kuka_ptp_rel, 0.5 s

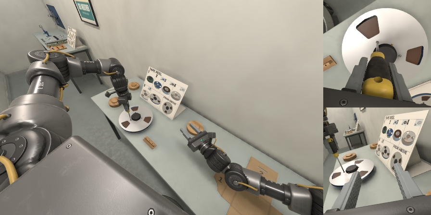R joints 56 21 -109 103 32 -18 -128, 497 96 212, 50 86 -9, 86 -50 0, 55. L joints 97 64 -115 94 -71 2 63, 471 512 184, 0 0 -100, 84 55 0, 33. Torso joints 866. Base. Head 30 46. Camera 119 40 743, 60 35 -72, 50 -87 0

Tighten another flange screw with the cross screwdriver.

R: PTP_REL {A1 -0.44, A2 -0.20, A3 -0.15, A4 -0.76, A5 0.26, A6 0.57, A7 -0.10}
L: PTP_REL {A1 1.37, A2 -0.09, A3 -3.35, A4 0.43, A5 2.31, A6 0.38, A7 -52.48}
L: GRIP(0.5)
SET_torso({t1 4.9})
